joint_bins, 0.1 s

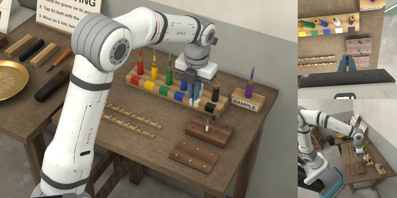R joints 48 20 99 0 60 -11, 407 -380 139, 0 0 -100, -60 -80 0, 6. Torso joints 380. Base. Camera -566 -135 1039, 73 -8 -68, -12 -99 -1

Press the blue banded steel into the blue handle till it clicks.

122 135 113 128 136 134 1 128 128 128 128
